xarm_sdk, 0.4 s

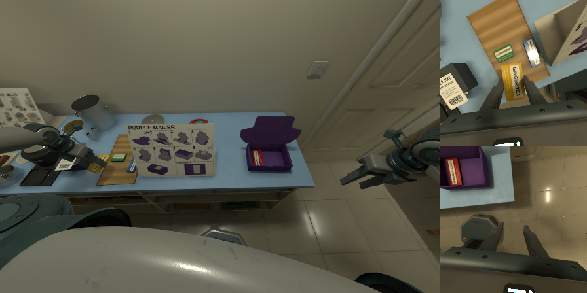R 434 -430 239, 7 0 -100, -1 -100 0, 56. L 355 683 127, 14 -1 -99, -5 -100 0, 53. Base. Head 12 54. Camera 123 16 766, 58 12 -81, 21 -98 0
right.set_servo_cartesian([434.2, -430.5, 239.5, -180.0, -3.9, -0.7])
right.set_gripper_position(373)
left.set_servo_cartesian([355.5, 682.8, 126.6, 179.9, -8.2, -2.7])
left.set_gripper_position(353)
base.move(0.0, 0.0, 0.0)
head.move(12.0, 53.9)

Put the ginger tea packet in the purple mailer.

right.set_servo_cartesian([435.4, -430.1, 239.3, -180.0, -3.9, -0.6])
left.set_servo_cartesian([385.9, 619.9, 211.2, 179.7, -2.9, 6.3])
left.set_gripper_position(280)
base.move(0.0, 0.1, 0.0)
head.move(11.8, 53.9)
